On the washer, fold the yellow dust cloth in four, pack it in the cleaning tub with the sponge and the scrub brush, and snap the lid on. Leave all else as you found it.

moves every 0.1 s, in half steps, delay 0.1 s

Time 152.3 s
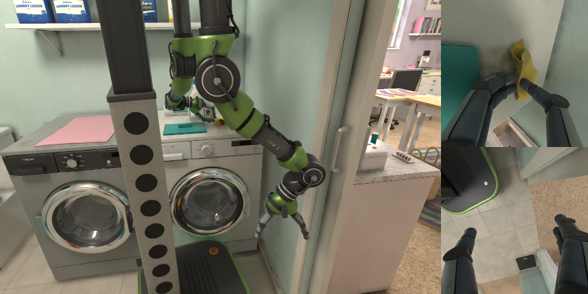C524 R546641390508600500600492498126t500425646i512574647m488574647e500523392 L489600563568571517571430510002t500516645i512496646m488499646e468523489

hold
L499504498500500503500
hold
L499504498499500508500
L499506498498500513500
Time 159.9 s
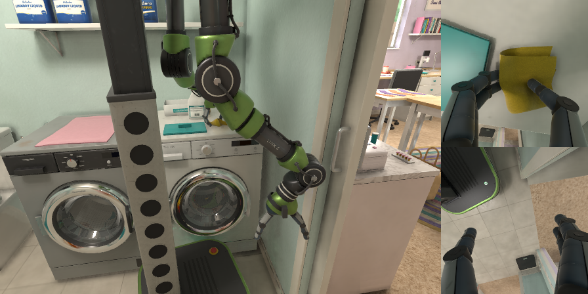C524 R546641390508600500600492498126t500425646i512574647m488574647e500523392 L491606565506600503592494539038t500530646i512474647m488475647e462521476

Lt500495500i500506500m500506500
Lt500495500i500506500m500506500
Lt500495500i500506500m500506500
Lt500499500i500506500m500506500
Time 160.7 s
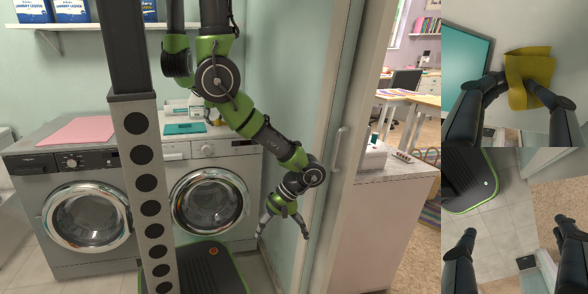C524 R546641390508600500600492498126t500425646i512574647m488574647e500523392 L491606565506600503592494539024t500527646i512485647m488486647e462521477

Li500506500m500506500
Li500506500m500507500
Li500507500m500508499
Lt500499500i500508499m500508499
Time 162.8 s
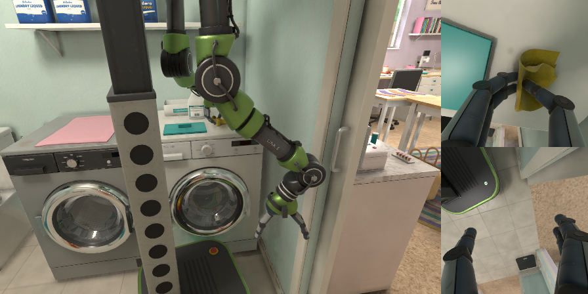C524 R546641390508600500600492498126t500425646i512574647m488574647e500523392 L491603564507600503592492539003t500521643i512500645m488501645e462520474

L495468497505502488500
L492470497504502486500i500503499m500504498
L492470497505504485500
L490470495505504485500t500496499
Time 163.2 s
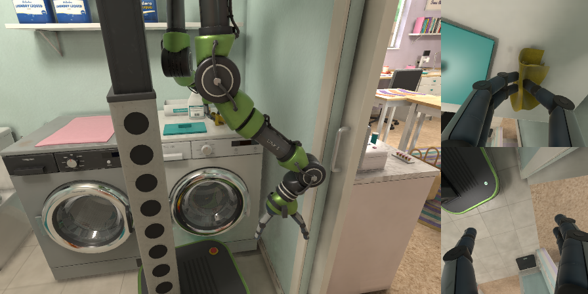C524 R546641390508600500600492498126t500425646i512574647m488574647e500523392 L490597564515599506591484537003t500521644i512500645m488502645e464520472

L490470495505504485500i500503499
L492474494507502486500
L493476495505502488500
L495482497505502490500
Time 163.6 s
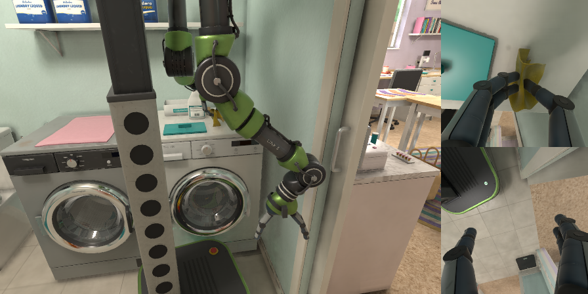C524 R546641390508600500600492498126t500425646i512574647m488574647e500523392 L489593563522597509591477536003t500521644i512500645m488502645e466519469

L496488498503502492500
hold
hold
hold
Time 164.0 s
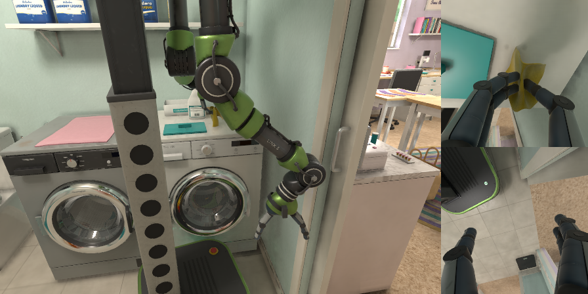C524 R546641390508600500600492498126t500425646i512574647m488574647e500523392 L489590563526596510590472534003t500521644i512500645m488502645e468519469

hold
L503498500498500501500
L506488500497500505500
L514472507496502511500
L523458511495504515500
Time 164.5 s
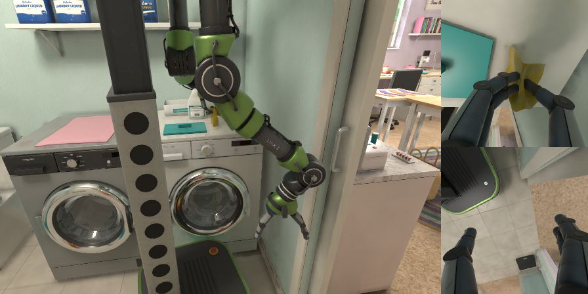C524 R546641390508600500600492498126t500425646i512574647m488574647e500523392 L489589563525596509590474534003t500521644i512500645m488502645e467519468

L542454524493504519500
L559458534494504521500
L572466546494504521500
L574474555496506520500
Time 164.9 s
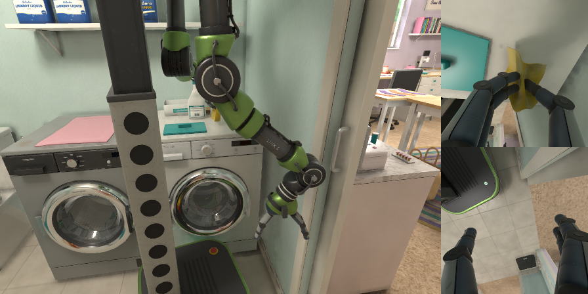C524 R546641390508600500600492498126t500425646i512574647m488574647e500523392 L495582566515599506593484533003t500521644i512500645m488502645e461520474

L566478567497506518500
L556484576499506517500
L542488585499506517500
L529490591499506514500
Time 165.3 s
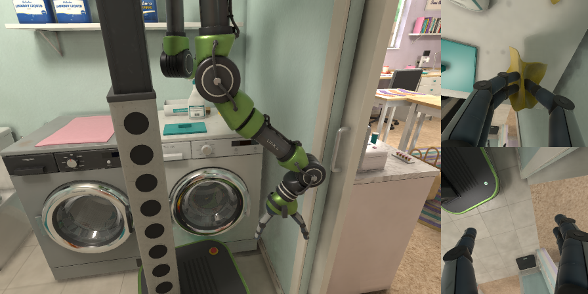C524 R546641390508600500600492498126t500425646i512574647m488574647e500523392 L505578576504600504595495530003t500521644i512500645m488502645e462523488

L518492593499504514500
L508496594499504511500
L502498594501504510500
L498498595502504509500
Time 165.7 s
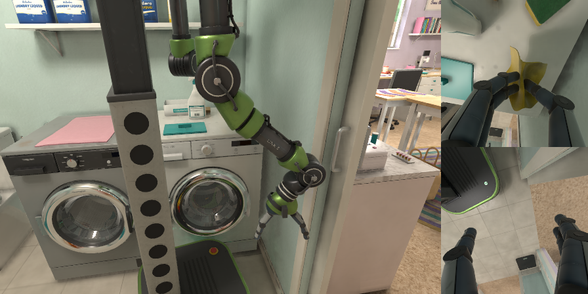C524 R546641390508600500600492498126t500425646i512574647m488574647e500523392 L508577591497600503596502528003t500521644i512500645m488502645e467523504

L494498596504504507500
L491498596504504505500
L488500596503504503500
L485500595504504502500
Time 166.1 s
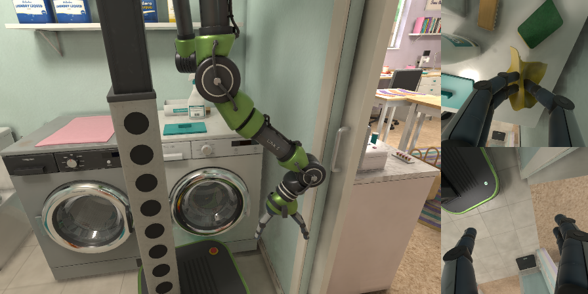C524 R546641390508600500600492498126t500425646i512574647m488574647e500523392 L507576606493600504597505526003t500521644i512500645m488502645e471520518

L481500597506504500500
L479500595
L477500595506504498500
L475500593
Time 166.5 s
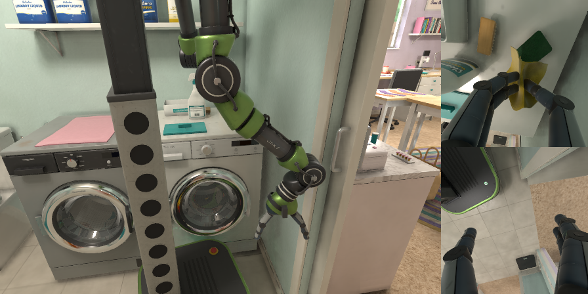C524 R546641390508600500600492498126t500425646i512574647m488574647e500523392 L505576621493600506597505524003t500521644i512500645m488502645e472516531

L471500592506502498500
L463498585506502498500
L450500567506502498500
L443500547
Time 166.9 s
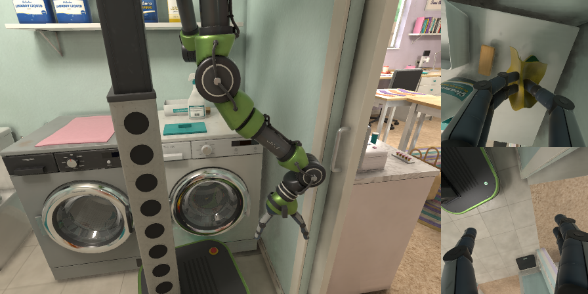C524 R546641390508600499600492498126t500425646i512574647m488574647e500523392 L500576635495599509597503523003t500521644i512500645m488502645e472510543

L447502528503500497500
L461500516503500497500
L474502507
hold
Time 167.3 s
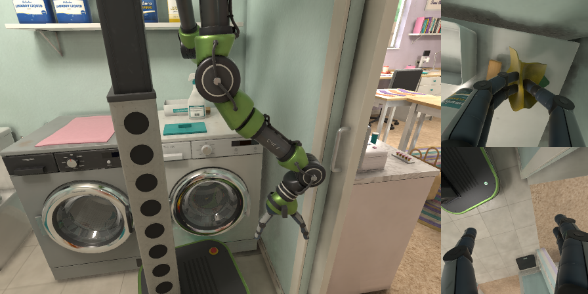C524 R546641390508600499600492498126t500425646i512574647m488574647e500523392 L493576640496599510597502522003t500521644i512500645m488502645e469509545

hold
hold
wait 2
L493502498
L483502496
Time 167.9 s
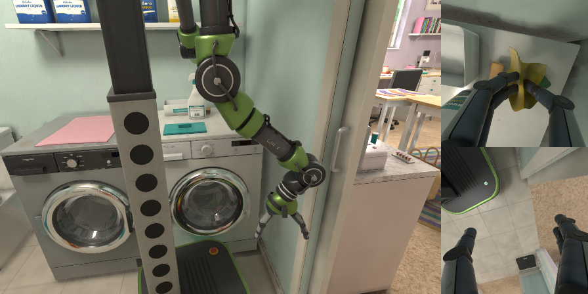C524 R546641390508600499600492498126t500425646i512574647m488574647e500523392 L492576641496599511597501522003t500521644i512500645m488502645e469509545

L466502495502500499500
L449502494502498496500
L434502491
L421500489502498493500
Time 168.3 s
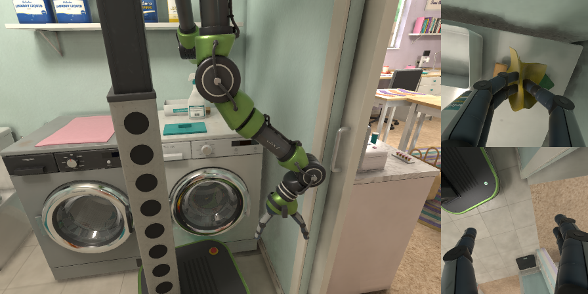C524 R546641390508600499600492498126t500425646i512574647m488574647e500523392 L487575640497599511597500523003t500521644i512500645m488502645e466510544

L413500488503498492500
L409502490505498488500
L410506488505496482500
L412510487507496475500
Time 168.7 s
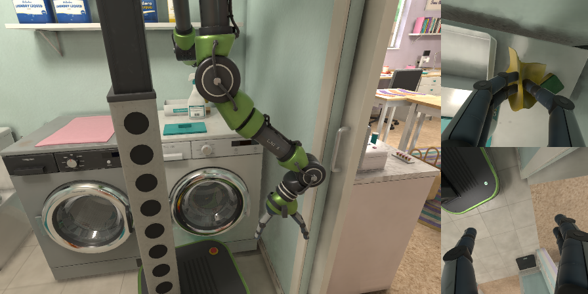C524 R546641390508600499600492498126t500425646i512574647m488574647e500523392 L474575639502599513597495524003t500521644i512500645m488502645e461511541

L416512489508496469500
L423514488508498467500
L435516490508498464500
L451520492508500464500
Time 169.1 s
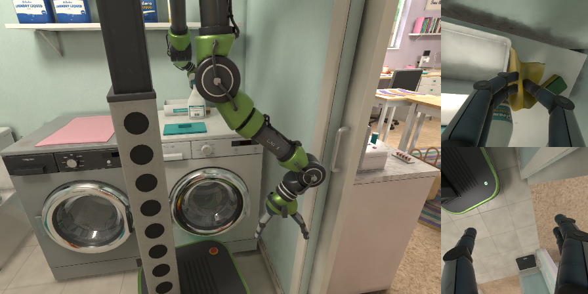C524 R546641390508600499600492498126t500425646i512574647m488574647e500523392 L462577637517597517595479525003t500521644i512500645m488502645e453511541

R500504500 L466522495508500467500
L476522497506500471500
L485518498504500478500
L489514496502500485500
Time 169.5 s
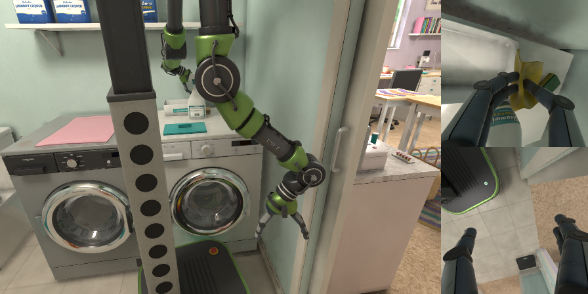C524 R546641390508600499600492498126t500425646i512574647m488574647e500523392 L457579637534592521589461524003t500521644i512500645m488502645e448508544

L495508497502500490500
L497506497
hold
hold
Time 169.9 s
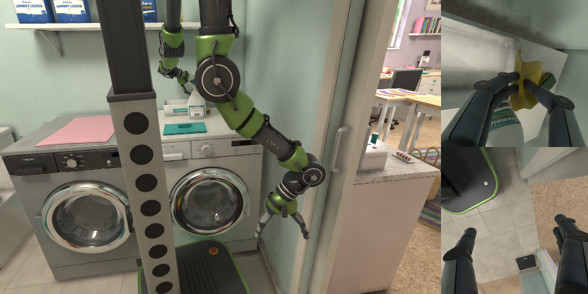C524 R546641390508600499600492498126t500425646i512574647m488574647e500523392 L456580636539589522587456523003t500521644i512500645m488502645e446507545

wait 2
R499508498
R499514498e500510500 Le500512497
R500522500e500518500 L499502498e502524493
R500530500e497528500 Le504536489
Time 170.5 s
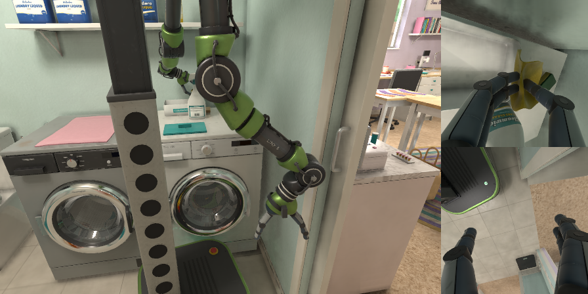C524 R546642390508600499600492498126t500425646i512574647m488574647e500524392 L456580636539589522587456523003t500521644i512500645m488502645e446509544

R500538500e497536500 Le504546486
R499546498e497542500 Le505552485
R500552497e500548500 Le505558485
R500556497e500552500 Le505562488
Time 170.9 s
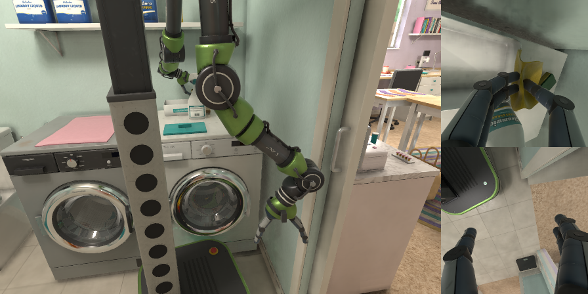C524 R546647390508600499600492498126t500425646i512574647m488574647e500530392 L456580636539589522587456523003t500521644i512500645m488502645e447516542

R502560499e500556500 Le505564488
R500562500e500558500 Le504564489
R500562500e500558500 Le503564492
R500560500e497558500 Le502562493
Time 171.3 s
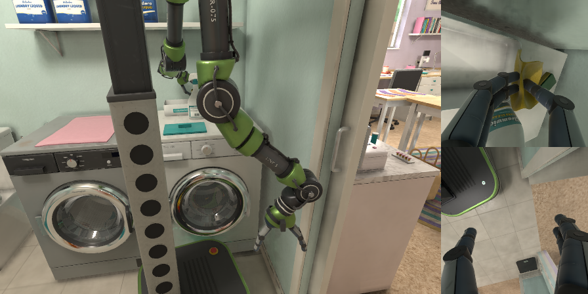C524 R546656390508600499600492498126t500425646i512574647m488574647e500539392 L456580636539589522587456523003t500521644i512500645m488502645e448526540

R500558500e497556500 Le502558496
R499552498e497550500 Le500552497
R499546498e497544500 Le502544499
R499540498e500536500 Le500536500
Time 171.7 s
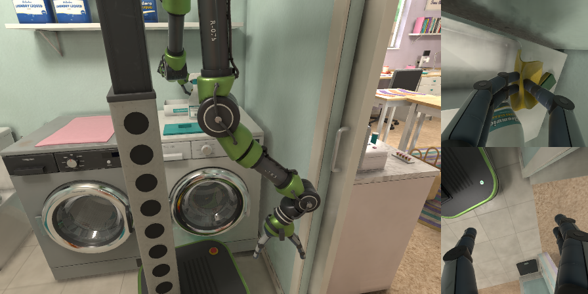C524 R546665390508600499600492498126t500425646i512574647m488574647e500547392 L456580636539589522587456523003t500521644i512500645m488502645e448535539

R500532500e500528500
R500524500e500520500 L502504499
hold
hold
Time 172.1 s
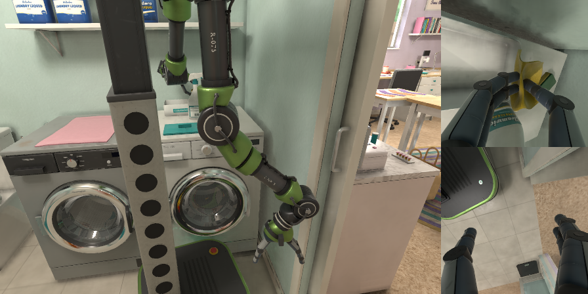C524 R546668390508600499600492498126t500425646i512574647m488574647e499550392 L456580636539589522587456523003t500521644i512500645m488502645e448538539

hold
L499504498
hold
L499504498
hold
L499504498
L497506497502502499500
L495510497502502496500
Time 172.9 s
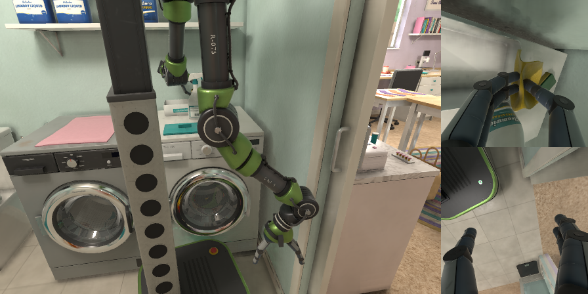C524 R546668390508600499600492498126t500425646i512574647m488574647e499550392 L456580636539589522587456523003t500521644i512500645m488502645e448538539

L489516496502502493500
L483522496502502490500
L478530493502504487500
L475532493504504486500
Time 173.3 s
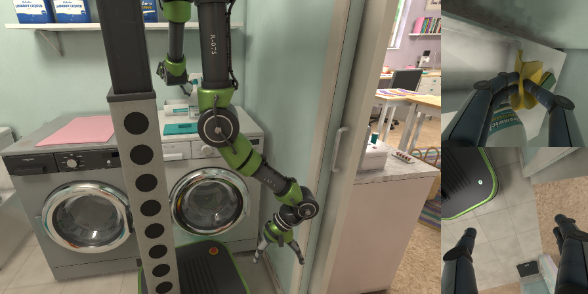C524 R546668390508600499600492498126t500425646i512574647m488574647e499550392 L454582636543588522585453522003t500521644i512500645m488502645e447538540

L472534492504504486500
L473534494504504486500
L472536492502504487500
L473536494502504490500
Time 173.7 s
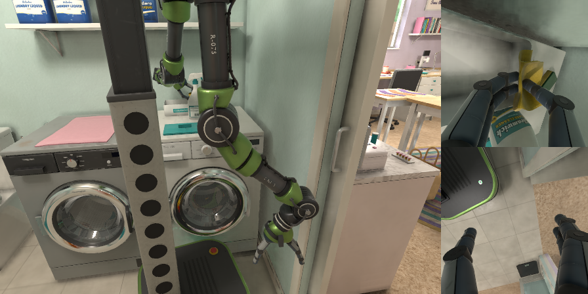C524 R546668390508600499600492498126t500425646i512574647m488574647e499550392 L450587635550584522582446519003t500521644i512500645m488502645e443536542

L473536494499504493500
L475536493500504494500
L478532493499504496500t500495499
L482528495
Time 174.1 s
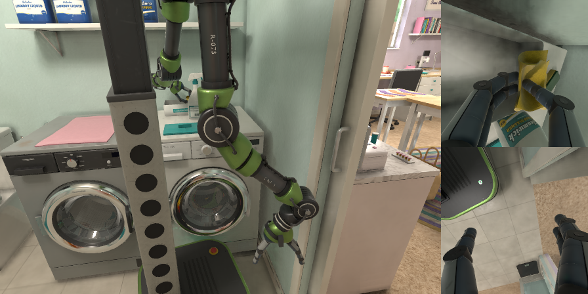C524 R546668390508600499600492498126t500425646i512574647m488574647e499550392 L446592634554581521580442517003t500521644i512500645m488502645e439532546

L486522496500502497500
L492516497m500504498
Li500504499
hold
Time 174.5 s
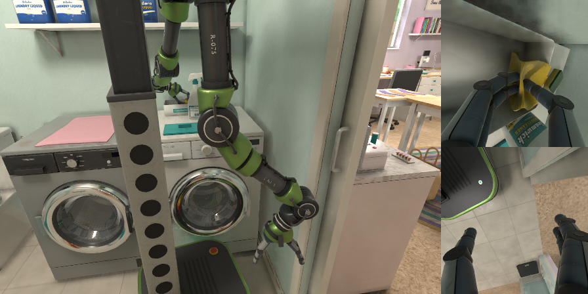C524 R546668390508600499600492498126t500425646i512574647m488574647e499550392 L444595634556580521579441516003t500521644i512500645m488502645e437530548

hold
Li500504498
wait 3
L497506497
L495508497498500501500
L489512496
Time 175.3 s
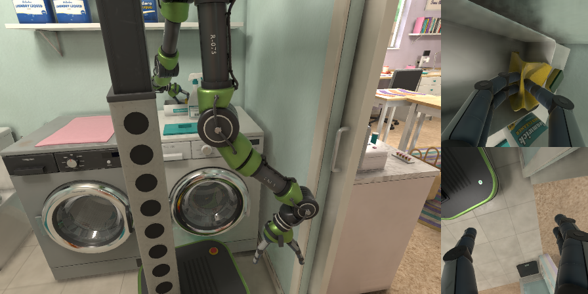C524 R546668390508600499600492498126t500425646i512574647m488574647e499550392 L444595634556580521579441516002t500521644i512501645m488502645e437530548

L486514496500500503500
L482518495498500504500
L479520494498500507500
L476522494497500508500
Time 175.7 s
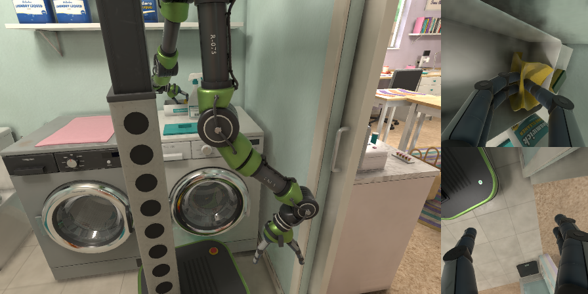C524 R546668390508600499600492498126t500425646i512574647m488574647e499550392 L442597633554581520580442516002t500521644i512501645m488502645e435528549

L475524495498500510500
L476522497496502511500
L479520497496502511500
L485516498
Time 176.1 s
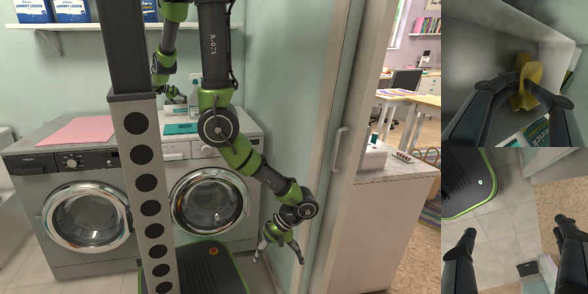C524 R546668390508600499600492498126t500425646i512574647m488574647e499550392 L438600633550584519583447517002t500521644i512501645m488502645e433526551

L489514496497500505500
L493510498498500504500
hold
hold
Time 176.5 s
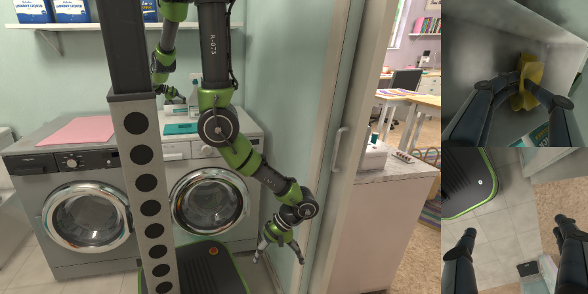C524 R546668390508600499600492498126t500425646i512574647m488574647e499550392 L436602632548586517585450518002t500521644i512501645m488502645e433525552

hold
L499500498
L499498498t500497499i500496500m500497500
L499498498500500503500t500502501i500483502m500483502
L496498498t500506502i500481501m500474502
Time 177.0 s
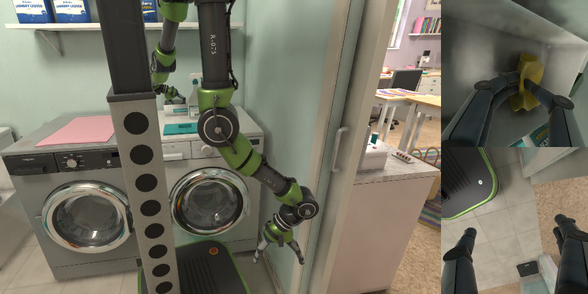C524 R546668390508600499600492498126t500425646i512574647m488574647e499550392 L436602632547586517585450518004t500520644i512499645m488500645e433525552

L492494497498500510500t500507502i500478501m500476501
L485488495496500514500t500505501i500484500
L483478496496500520500t500502500i500490500
L485470495496500522500i500496500
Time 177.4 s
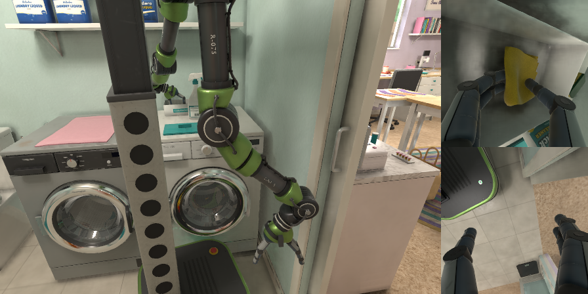C524 R546668390508600499600492498126t500425646i512574647m488574647e499550392 L435600632543589516587455518034t500527646i512476647m488476647e435528549

L487464498495500525500
L490462498495500528500
L496458498494500527500
L503456500495500525500
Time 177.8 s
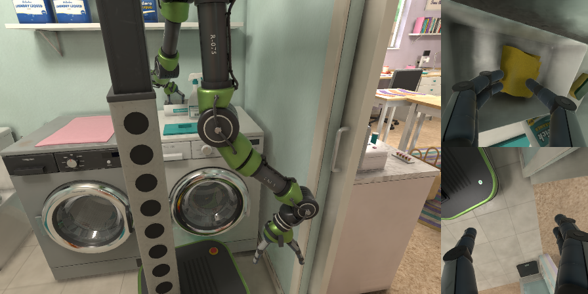C524 R546668390508600499600492498126t500425646i512574647m488574647e499550392 L432595632530594514593467519036t500527646i512474647m488474647e439532545

L507454499497500521500
L510454499499500520500
L513458499499500517500
L511464498498498515500
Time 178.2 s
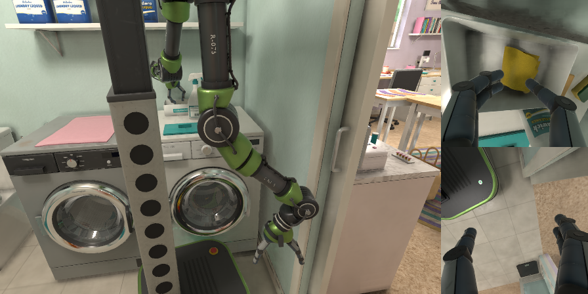C524 R546668390508600499600492498126t500425646i512574647m488574647e499550392 L433587632519597512596479519036t500527646i512474647m488474647e443535543

L510472499499498511500
L507482499499500508500
L503490500
hold
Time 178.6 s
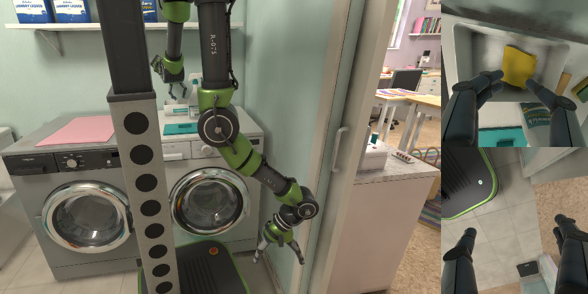C524 R546668390508600499600492498126t500425646i512574647m488574647e499550392 L434582632513599512597485520036t500527646i512474647m488474647e444536543

L500500500
hold
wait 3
R500498497e500494500 L499506498e500494500
R500490497e500484500 Le500486500
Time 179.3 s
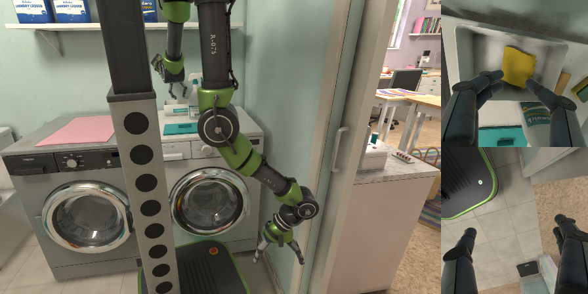C524 R546668390508600499600492498126t500425646i512574647m488574647e499550392 L434582632512599512597486520036t500527646i512474647m488474647e444535543

R499478498e500474500 Le502474499
R500468500e503462500 Le502464499
R500462500e503456500 Le502456499
R500458500e503452500 Le500452500
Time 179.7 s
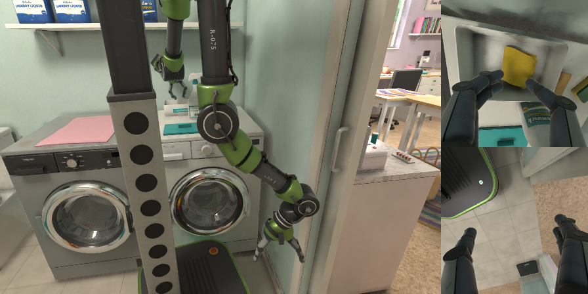C524 R546664390508600499600492498126t500425646i512574647m488574647e499546392 L434582632512599512597486520036t500527646i512474647m488474647e444531543

R500460500e503454500 L502502499e500454500
R500464500e500460500 Le500460500
R502474499e500470500
R500486497e500482500
